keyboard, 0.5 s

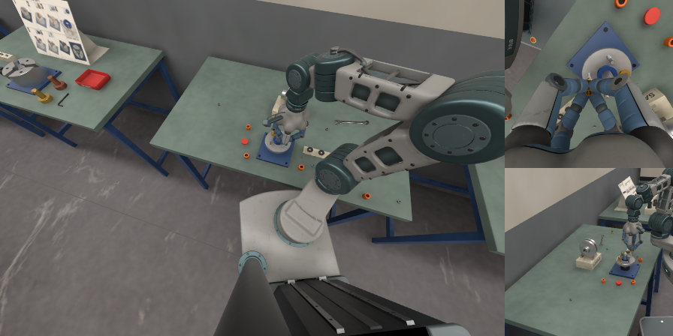R 128 531 373, 0 100 0, 31 0 95, 8, tips 0 -14 157, 14 0 157, 0 14 157, -13 0 157. Base. Camera 684, 0 91 42, 100 0 0

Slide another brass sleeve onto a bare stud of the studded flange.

> f9 w2 x8
